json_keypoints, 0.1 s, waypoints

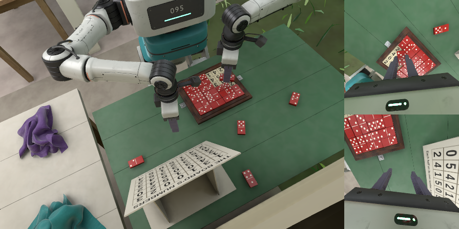R 460 -120 851, 0 0 -100, 98 -20 0, 69. L 353 121 862, 0 0 -100, 88 -48 0, 26. Base. Camera 834 -146 1574, -48 3 -88, 27 96 -12
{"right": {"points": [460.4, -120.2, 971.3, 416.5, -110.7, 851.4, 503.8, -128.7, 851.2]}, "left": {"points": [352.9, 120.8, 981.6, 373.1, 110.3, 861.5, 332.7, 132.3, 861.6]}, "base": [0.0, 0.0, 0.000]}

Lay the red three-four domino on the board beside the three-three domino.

{"right": {"points": [461.5, -120.7, 972.0, 417.5, -111.4, 852.2, 504.9, -128.9, 851.8]}, "left": {"points": [346.0, 111.9, 972.7, 353.2, 105.3, 852.7, 337.5, 119.3, 852.8]}, "base": [-0.5, 0.1, 0.000]}
